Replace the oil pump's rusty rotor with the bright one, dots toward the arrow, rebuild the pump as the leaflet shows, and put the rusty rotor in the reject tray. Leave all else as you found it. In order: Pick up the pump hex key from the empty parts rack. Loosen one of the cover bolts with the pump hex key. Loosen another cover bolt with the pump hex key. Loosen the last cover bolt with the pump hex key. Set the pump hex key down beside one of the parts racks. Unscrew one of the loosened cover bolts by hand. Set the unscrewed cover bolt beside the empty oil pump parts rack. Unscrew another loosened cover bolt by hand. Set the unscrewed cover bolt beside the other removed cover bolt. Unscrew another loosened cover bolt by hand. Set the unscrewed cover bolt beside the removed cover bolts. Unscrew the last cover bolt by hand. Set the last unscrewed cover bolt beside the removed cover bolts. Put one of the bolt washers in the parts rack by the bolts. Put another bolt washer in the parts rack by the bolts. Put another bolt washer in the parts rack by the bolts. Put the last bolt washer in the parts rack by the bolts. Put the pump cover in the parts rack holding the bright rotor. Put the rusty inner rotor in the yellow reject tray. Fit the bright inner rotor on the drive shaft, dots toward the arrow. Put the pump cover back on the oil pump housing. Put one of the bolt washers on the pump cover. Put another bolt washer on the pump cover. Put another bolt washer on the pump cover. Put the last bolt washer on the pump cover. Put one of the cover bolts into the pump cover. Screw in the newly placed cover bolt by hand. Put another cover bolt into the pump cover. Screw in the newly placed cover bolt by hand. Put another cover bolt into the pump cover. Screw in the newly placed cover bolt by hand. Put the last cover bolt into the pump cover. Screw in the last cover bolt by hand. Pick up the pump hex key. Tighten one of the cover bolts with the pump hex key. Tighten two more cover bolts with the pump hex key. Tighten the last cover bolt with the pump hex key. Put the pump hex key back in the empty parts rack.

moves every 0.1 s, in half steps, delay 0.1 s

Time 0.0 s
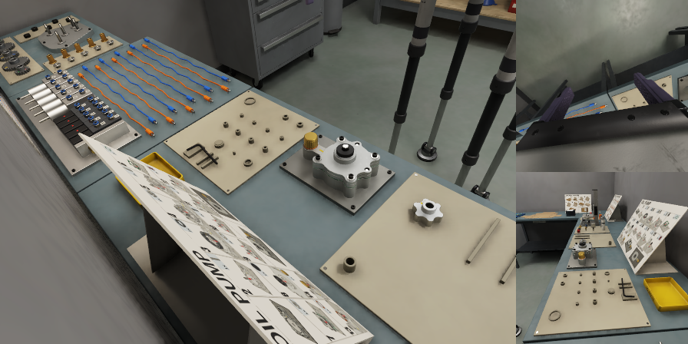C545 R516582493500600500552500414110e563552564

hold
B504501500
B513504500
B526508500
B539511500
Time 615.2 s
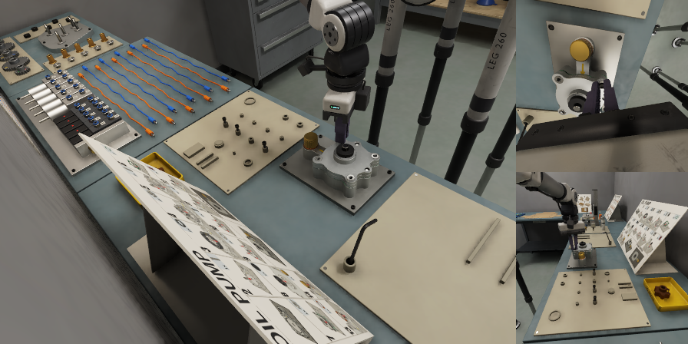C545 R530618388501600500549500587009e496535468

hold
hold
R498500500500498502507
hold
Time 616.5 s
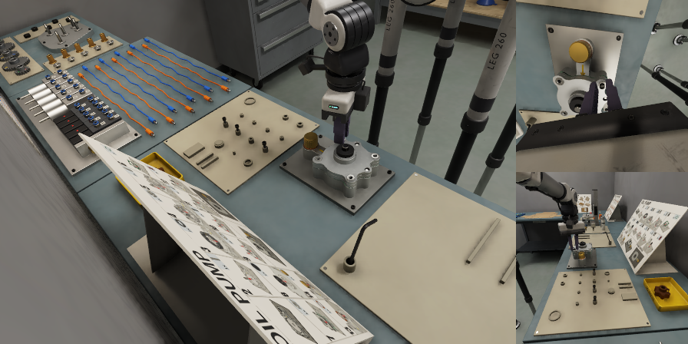C545 R530618388500600500543500590016e496536468

R502500500500396498500
R500500500500394500500
R500500500500392500500
R500500500500392500500
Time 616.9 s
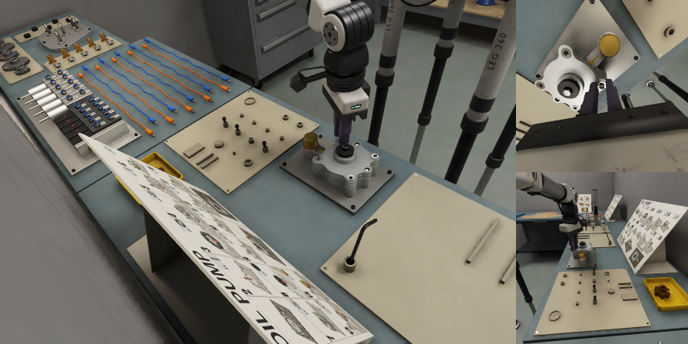C545 R530618388501600500470500595016e495540469

R500500500500394500500
R500500500500394500500e494526504
R500502500500392500500
R500502500500392498500
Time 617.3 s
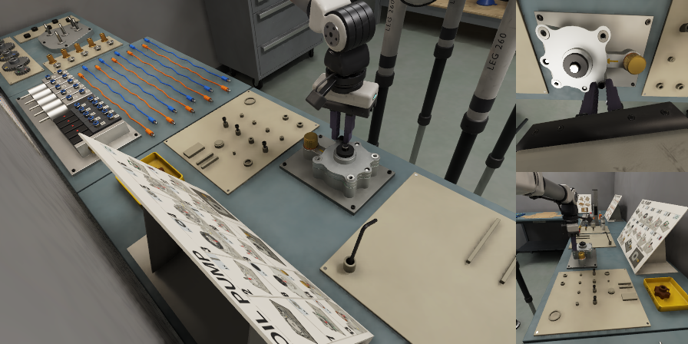C545 R530618388500600501410500544016e494544469

R500500500500392498500
R500500500498394500500
R502500500498394500500
R500500500500392500500
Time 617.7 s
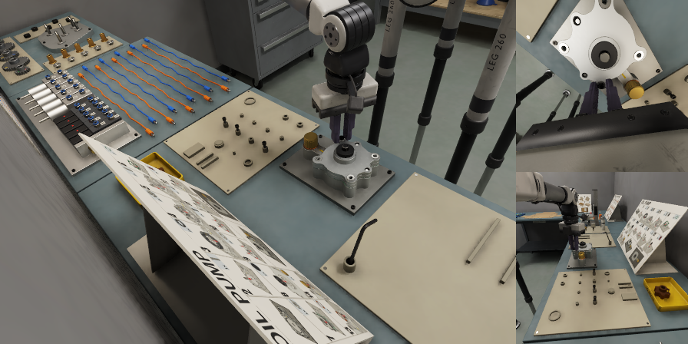C545 R530619388500600501406501466016e493548470

R500500500500392500500
R500500500500394500500
R500500500500394498500
R500500500500392498500
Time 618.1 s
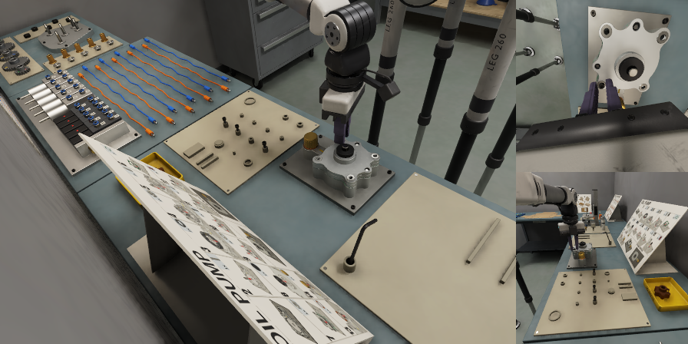C545 R530619388500600500460500408016e493551470

R498500500500392500500
R500500500500392500500
R502500500500392500500
R500500500500394500500
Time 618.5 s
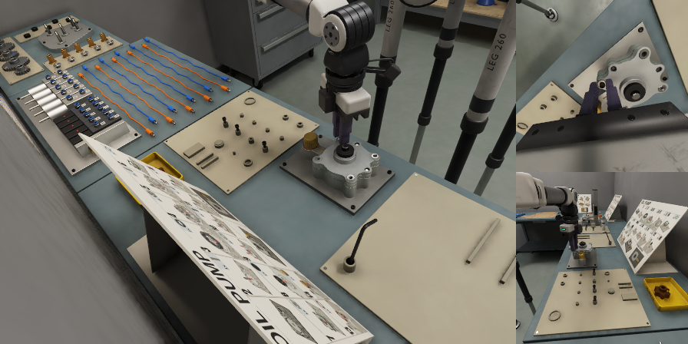C545 R530619388500600501539500408016e492553470

R500500500500394500500
R500500500500394498500
R500500500500406498500e498518502
R498500500498428500500
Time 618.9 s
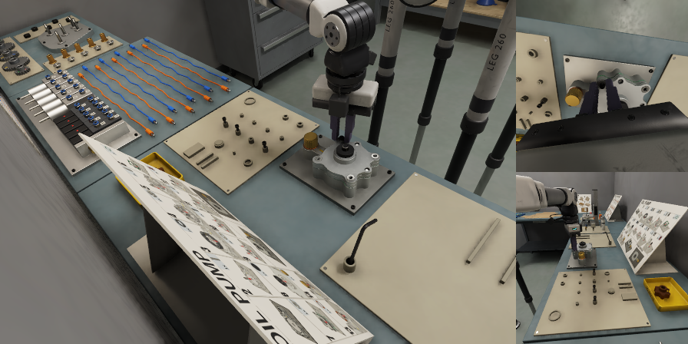C545 R530619388500600500593500464016e492555470

R498502500498456500500
R500502502500482500500
hold
hold
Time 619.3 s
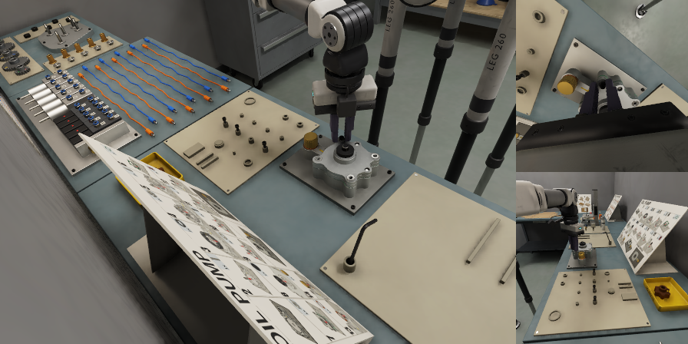C545 R530619388501600500600499500016e492558471

R500500500500500500494
hold
hold
hold
R498500500500502502497
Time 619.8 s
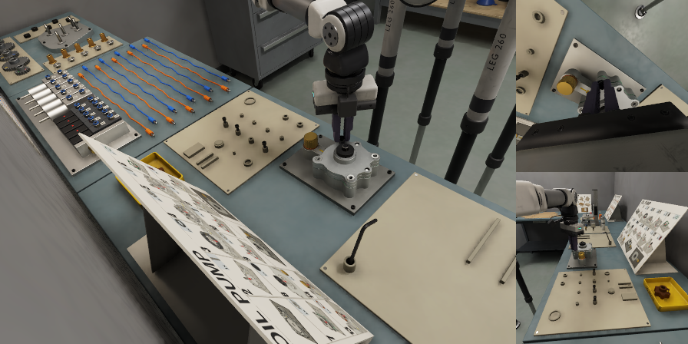C545 R530619388501600500600499500010e492558471

hold
R498500500500500500497
R498500498500518500500
R498500498500542500500
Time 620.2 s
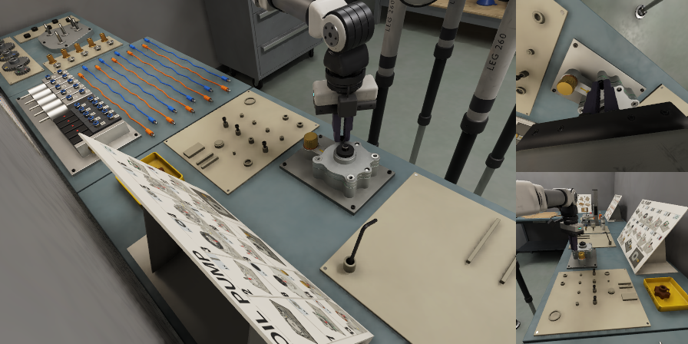C545 R530619388501600500600499498009e492558471

R498500498500570502500
R498500498502594502500
R498500498500606500500
R498500498500608500500
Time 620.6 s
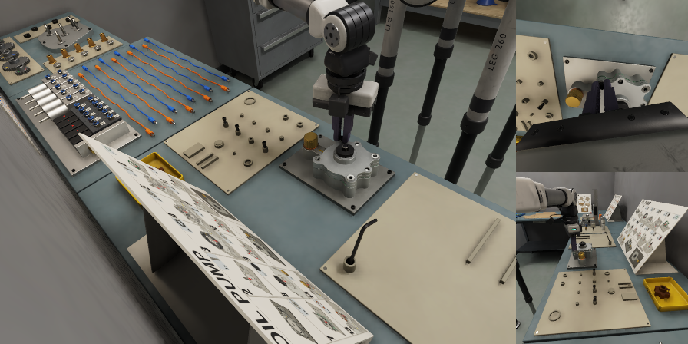C545 R530619388501600501583500445009e492556470

R498500498500608502500
R496498498500610502500e500492498
R496498500500610502500
R496498500500608502500
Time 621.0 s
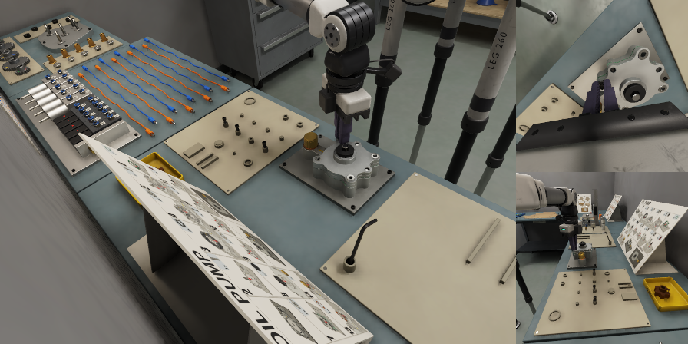C545 R530619388501600501517500401009e492554470

R496498500500608502500
R498498500500610502500
R496498500502610502500
R496498500502608500500
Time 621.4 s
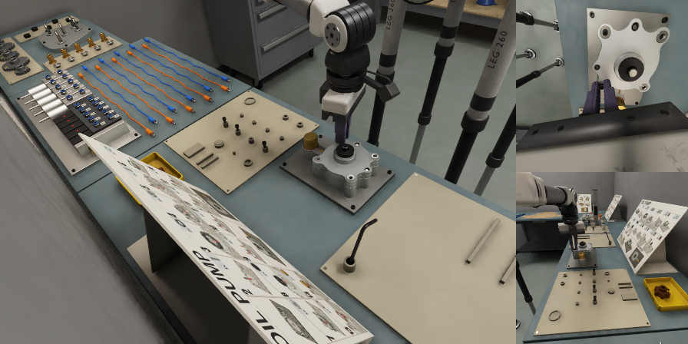C545 R530619388500600500441501420009e492551470

R496498502500608500500
R496500502500610502500
R498500502502610502500
R498500502502610502500
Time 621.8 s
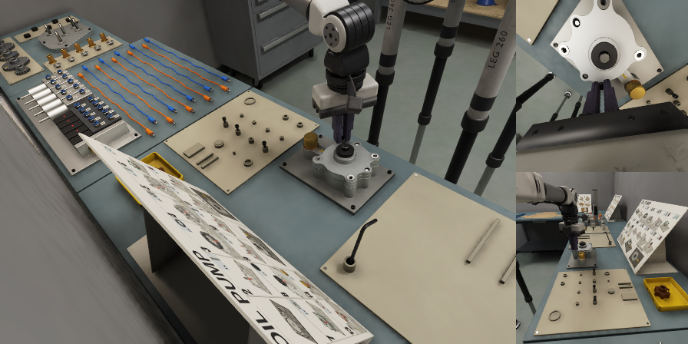C545 R530619388501600500401501487009e493548470

R498500502502610500500
R498500502502608500500
R498500502502608500500
R498500502502610502500
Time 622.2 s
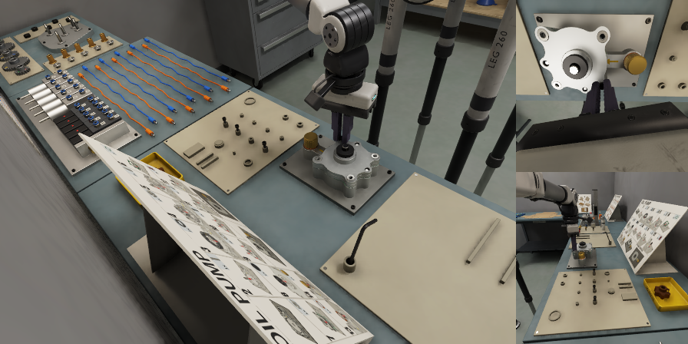C545 R530619388501600500422501563009e493545469

R500500502502610502500
R500500502502608500500
R500500502500608500500
R500500502500608500500
